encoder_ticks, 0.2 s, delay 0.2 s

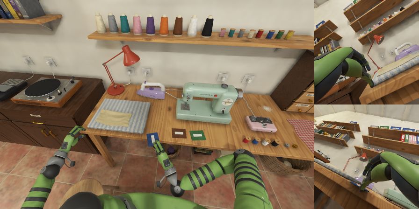R joints 36 101 26 133 -66 -91 -75, 444 71 27, 80 49 -35, 30 18 94, 33, tips 15 17 147, 23 64 144, 6 65 144. L joints 130 106 86 122 -15 13 -110, 458 559 61, 87 -4 -50, -50 3 -87, 32, tips 15 -17 147, 23 -64 144, 6 -64 143. Torso joints 430. Camera 53 12 787, 71 9 -70, 13 -99 0
2453,3196,2340,3556,1300,1012,1191,33,15,17,147,23,64,144,6,65,144,3522,3258,3032,3438,1876,2194,801,32,15,-17,147,23,-64,144,6,-64,143,430

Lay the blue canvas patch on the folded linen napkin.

2455,3252,2301,3473,1181,958,1215,33,15,17,146,23,64,144,6,65,144,3522,3258,3032,3438,1876,2194,801,32,15,-17,147,23,-65,144,6,-64,143,430
